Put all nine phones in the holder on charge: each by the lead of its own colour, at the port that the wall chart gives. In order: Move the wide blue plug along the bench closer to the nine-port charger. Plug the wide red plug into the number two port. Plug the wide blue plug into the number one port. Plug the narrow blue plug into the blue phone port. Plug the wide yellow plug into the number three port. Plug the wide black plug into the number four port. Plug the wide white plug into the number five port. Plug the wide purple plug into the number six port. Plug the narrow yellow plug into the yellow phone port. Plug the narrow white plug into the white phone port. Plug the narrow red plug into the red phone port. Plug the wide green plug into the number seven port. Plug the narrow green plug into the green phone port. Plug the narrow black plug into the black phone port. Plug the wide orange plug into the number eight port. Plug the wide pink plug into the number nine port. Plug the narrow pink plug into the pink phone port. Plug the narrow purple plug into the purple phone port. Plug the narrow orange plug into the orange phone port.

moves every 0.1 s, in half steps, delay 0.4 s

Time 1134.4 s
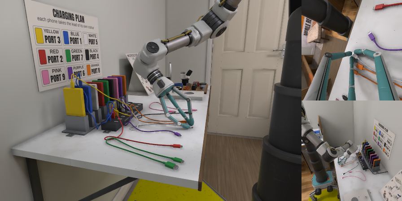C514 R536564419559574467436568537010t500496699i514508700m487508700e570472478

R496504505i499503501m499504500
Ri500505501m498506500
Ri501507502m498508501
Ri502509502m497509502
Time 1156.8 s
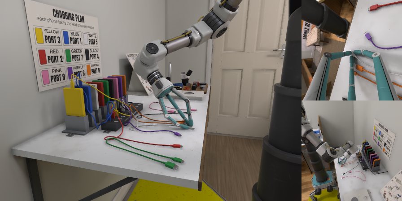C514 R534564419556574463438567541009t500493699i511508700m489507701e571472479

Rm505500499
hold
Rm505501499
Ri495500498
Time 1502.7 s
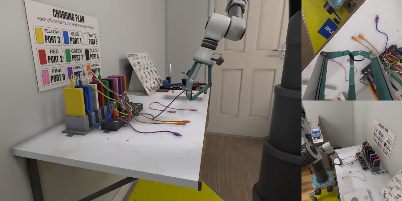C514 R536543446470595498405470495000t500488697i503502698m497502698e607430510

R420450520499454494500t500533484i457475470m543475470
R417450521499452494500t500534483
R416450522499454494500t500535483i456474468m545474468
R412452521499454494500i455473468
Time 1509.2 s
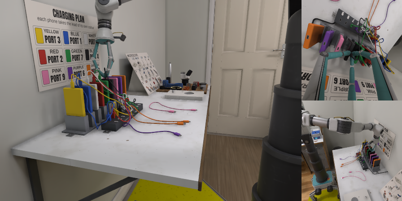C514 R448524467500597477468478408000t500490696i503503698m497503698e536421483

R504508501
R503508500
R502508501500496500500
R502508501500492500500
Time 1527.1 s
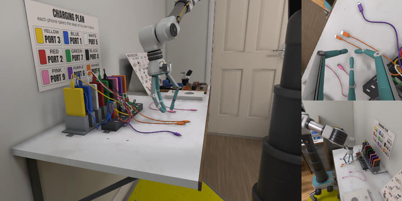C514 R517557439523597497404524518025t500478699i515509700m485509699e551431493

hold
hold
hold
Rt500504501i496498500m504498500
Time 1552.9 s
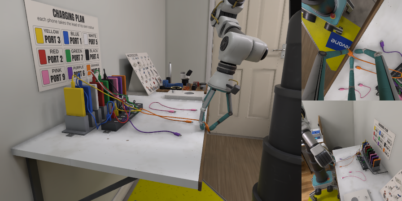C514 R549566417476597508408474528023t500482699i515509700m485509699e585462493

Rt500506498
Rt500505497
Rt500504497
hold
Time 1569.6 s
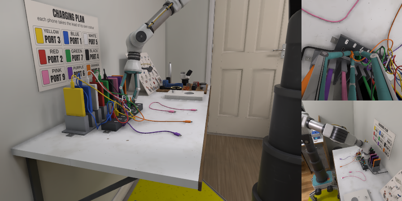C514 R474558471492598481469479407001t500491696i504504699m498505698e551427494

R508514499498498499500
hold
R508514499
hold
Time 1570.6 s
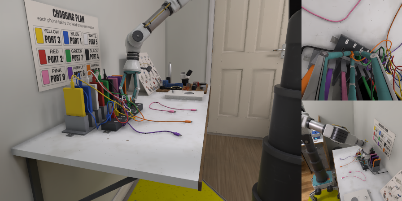C514 R474558471493597478472477407001t500491696i503504699m498505698e551428494

R506510499
R506506499
R503502500
R503498500
R503494500
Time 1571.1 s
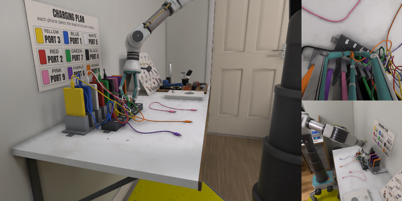C514 R474558471493597478472477407001t500491696i503504699m498505698e551428494

hold
hold
hold
R502498501
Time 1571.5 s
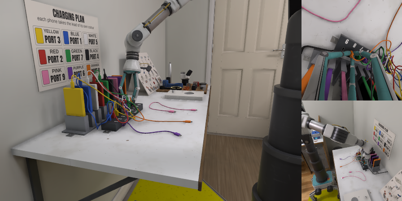C514 R474558471494597478471477407001t500490696i503504699m497504698e551428494

R502502501
hold
hold
hold
Rt500488500i512505500m487504501
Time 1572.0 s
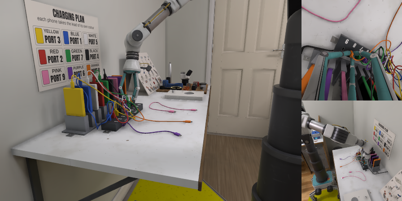C514 R474558471494597478472477407001t500490696i504504699m498504698e551428494

Ri512505501
Rt500488500
Ri507503502m490504502
Rt500500502i502501500m497501501
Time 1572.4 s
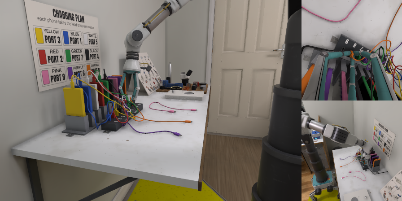C514 R474558471494597478472477407002t500489696i504504699m497505698e551428494

Rt500501503m500500501
Rt500502504i499500500m502499500
Rt500503504
Rt500503504
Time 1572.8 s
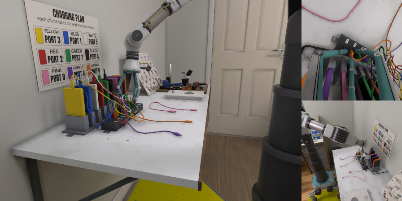C514 R474558471494597478472477407027t500477696i516509700m483509700e551428494

Rt500501503
Rt500497500
Rt500494497
Rt500493497
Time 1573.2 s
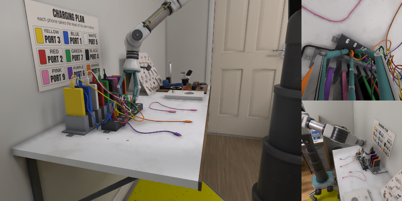C514 R474557472494597479471478407023t500482701i515509700m484509700e551428494

R504504498t500496498
R506490499t500496500
R506474499t500497501
R506458502t500500502
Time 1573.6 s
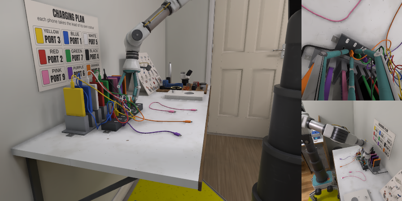C514 R474558471494597478472477407024t500480698i515509700m484509700e551428494

R511448506500502500500e508468513
R523444512501510496500t500502501e518462519
R535444516503520492500t500501500e522456521
R545456514504532488500e521462518
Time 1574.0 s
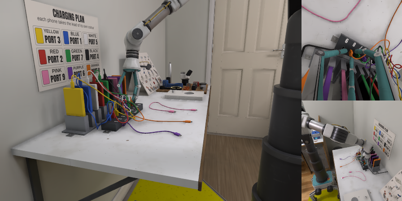C514 R474554471494597478472477407027t500476699i515509700m484509700e552426495

R547470510506540485500
R545482504506544485500
R542488504508544483500e514502508
R542492501508544483500e517508508
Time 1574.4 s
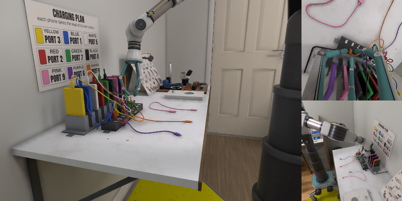C514 R480544474496598481459481411025t500478700i515509700m484509700e557418499

R542492504508544483500e511504506
R542494501506544485500
R542496501508544483500
R540500500508546483500
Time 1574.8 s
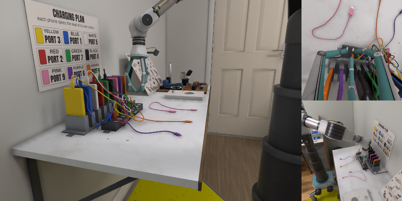C514 R487542475501599486435490425025t500478700i515509700m484509700e561416502

R538502499508546483500
R538506496506546485500
R538510496506544485500
R538514496508544483500
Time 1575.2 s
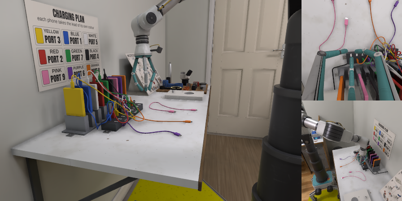C514 R495541475507599489417500445025t500478700i515509700m484509700e563415503

R538518496508544483500e494522495
R538522493508544483500e498526496
R538524493508544483500e496528495
R536528492506544485500e490518493
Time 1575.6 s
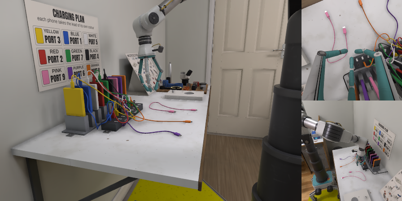C514 R500542475513599490406509466025t500478700i515509700m484509700e564415503

R534530491508544483500
R533534490508544486500
R534536491509544484500
R537540490508546483500
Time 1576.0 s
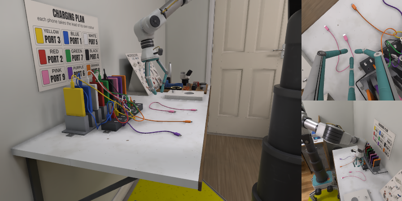C514 R507546473520597490402519492025t500478700i515509700m484509700e564419503

R537544490506544485500
R536556489505540486500
R533562490506534489500
R525548494504522491500
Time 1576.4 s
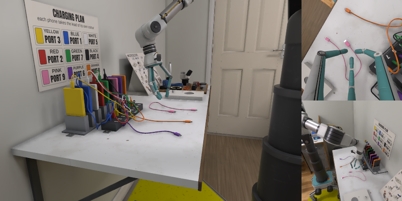C514 R514552471527595488407529523025t500478700i515509700m484509700e562422502

R512526497502512497500
hold
hold
hold
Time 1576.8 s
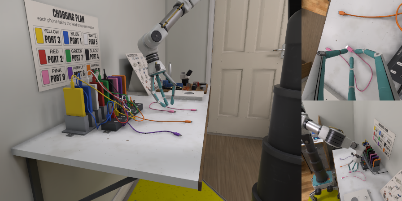C514 R519561470531594485415534540025t500478700i515509700m484509700e561428500

Rt500504500i496497500m504498500
hold
hold
Rt500501500
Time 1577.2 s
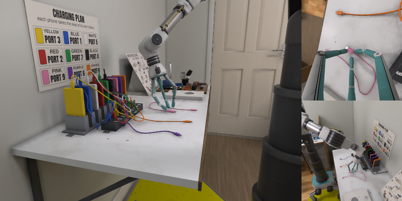C514 R519562470531594485416534541025t500478700i515509700m485508700e561429499

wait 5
R503508500e486502492
R503514500
R503520500500502500500
R503520500
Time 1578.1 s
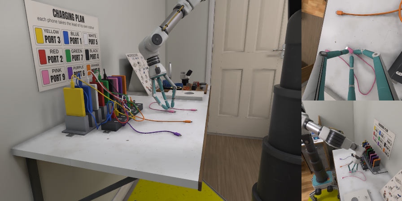C514 R519562470531594485416534541016t500482699i511506700m488506700e561429499

hold
R503508500
hold
hold
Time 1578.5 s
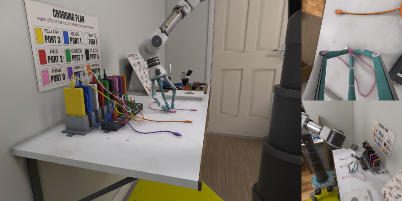C514 R519565469531594485416534542016t500482699i511506700m488506700e559430498

Ri500501500
Ri498499500m504499500
Rm506498499
Ri497499499m504498499
Ri499500500m500499500
Rm498501500
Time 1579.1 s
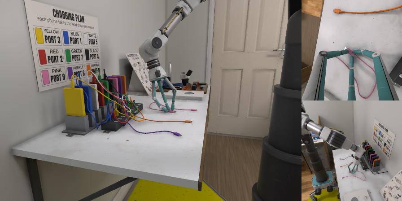C514 R519565469531594485416534542014t500482699i510506700m490506700e559430498

Ri501500500
hold
hold
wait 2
R504502498
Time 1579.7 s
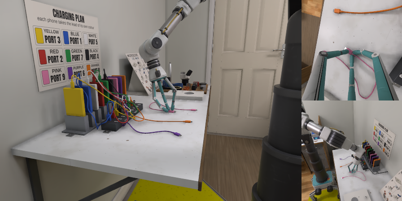C514 R519565469531594485416534542013t500482699i509505699m491506699e559430498

R508502496
R520502490500498500500
R531500486500494500500
R538500483
R540500480500494500500
R542502481500494500500e526512509
R542502481500492500500e526514509
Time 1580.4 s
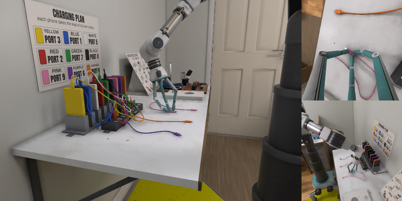C514 R522565468531594485415534540013t500482699i509505699m491506699e560430499

R543502482500494500500
R542502481500494500500
R540502483500494500500
R540502483500494500500
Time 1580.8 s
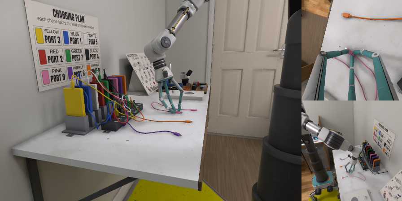C514 R529565464532594487414534537013t500482699i509505699m491506699e565431501

R542502484500494500500
R544502485500494500500
R544502485500492500500
R542502484500492500500e528514506
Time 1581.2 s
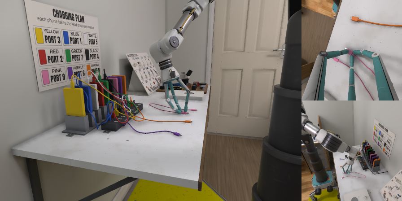C514 R536565461532594488412534534013t500482699i509505699m491506699e569431503

R542502484500492500500
R544500485500494500500
R542500487500494500500
R542502487500494500500
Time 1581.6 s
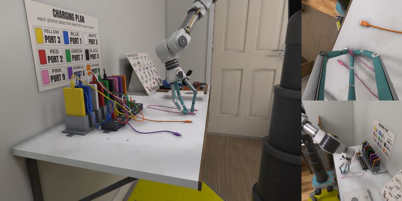C514 R542565459533594490411534530013t500482699i509505699m491506699e573432504

R544502485
R544502485500496500500
R542502487500496500500
R541502488500496500500
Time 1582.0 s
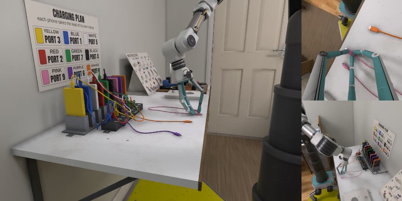C514 R549565457533594491410534527013t500482699i509505699m491506699e578433505

R529502492
hold
hold
hold
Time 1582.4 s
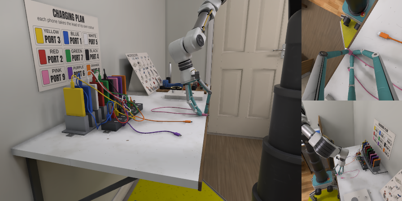C514 R556565455533594492409534525013t500482699i509505699m491506699e581434506

hold
hold
hold
hold
hold
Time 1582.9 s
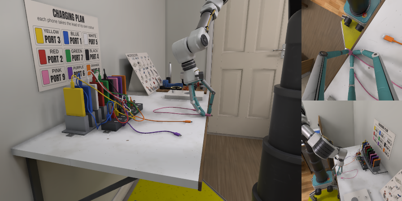C514 R558565454533594492409534525013t500482699i509505699m491506699e582434506

R504504501501502508500
R506502502504506518500e548506509
R512502501506506525500
R510500500508504526500
R507502498506502519500
hold
Rt500502500
Rt500503499
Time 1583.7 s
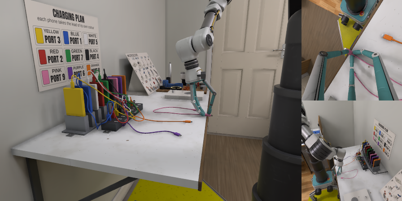C514 R558565454522597494407523528013t500482700i509505699m491506699e591434508

Rt500505499
Rt500506499
Rt500507499
Rt500507499
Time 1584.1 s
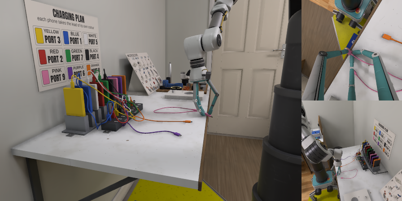C514 R558565454518598495406519529014t500481700i509505699m491506699e593434508

Ri506504500m494503500
R499504502
Rt500504498
Rt500503498
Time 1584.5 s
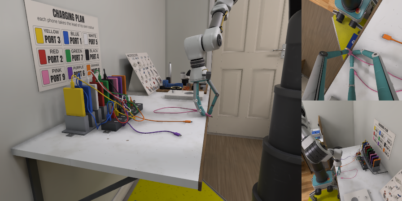C514 R558565454518598495406519529013t500483700i509505699m491506699e593434508

Rt500502498
Rt500501500
Rt500499501
Rt500498502
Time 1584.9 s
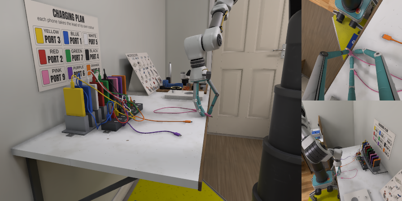C514 R558565454518598495406519529021t500484699i515509699m485509699e594434508

Rt500499502
hold
Rt500502501
Rt500504499
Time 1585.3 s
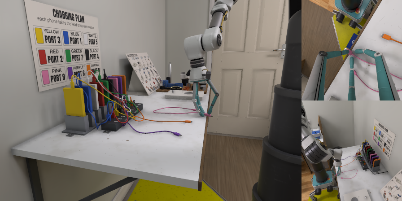C514 R558565454518598495406519529023t500482699i515509699m485509699e593434508

Rt500506498
Rt500505497
hold
Rt500503497
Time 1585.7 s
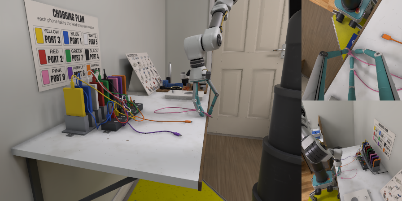C514 R558565454518598495406519529023t500481701i515509699m485509699e594434508

Rt500502499
Rt500500501
Rt500499502
Rt500500502
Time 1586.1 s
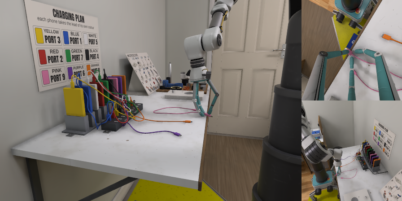C514 R558565454518598495406519529021t500484698i515509699m485509699e594434508

R502506501498500499500t500500502
R504506501500500503500
R507506500503500510500
R511506498505500516500t500502499
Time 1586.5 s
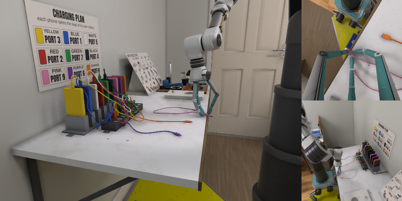C514 R558565454518598495406519529022t500482699i515509699m485509699e593434508

R514506498506500519500t500503498
R513506500506500519500t500503497
R511506498507500520500
R511506498506500522500
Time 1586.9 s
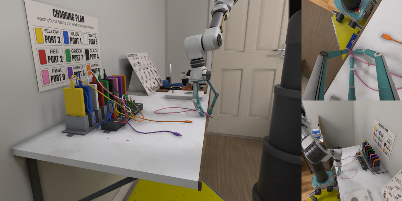C514 R558565454514599496405515529023t500482701i515509699m485509699e596434508

R511504498508500523500t500500501
R511504498506500525500t500501502
R511506498506500525500t500502502
R510506497506500525500t500503502
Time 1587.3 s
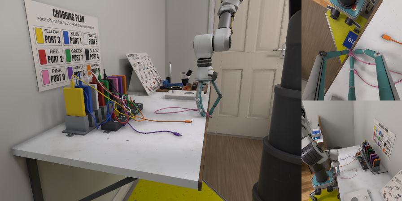C514 R559565454505600500404504529022t500483698i515509699m485509699e602435509

R508506499508498526500
R506506499506500525500t500505499
R506504499506500522500t500505497
R503504500504500515500t500502497
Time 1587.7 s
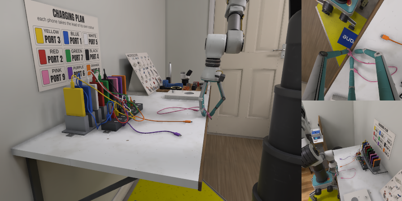C514 R560566454489599504405489529023t500482701i515509699m485509699e608436508

Rt500501497
Rt500502497
Rt500504498
Rt500505500
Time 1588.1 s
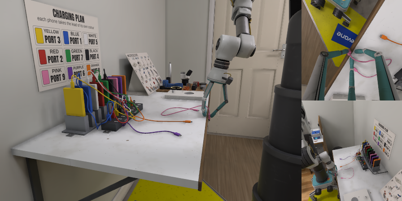C514 R561566453478597507407477529023t500482700i515509699m485509699e612437508

Rt500504502
hold
Rt500504501
Rt500506500
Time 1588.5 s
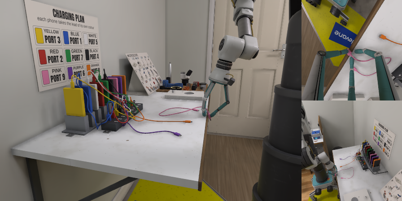C514 R560566454476597508407475528023t500481698i515509699m485509699e612437508

Rt500507498
Rt500509497
Rt500509497i495497501m505497501
Rt500510496
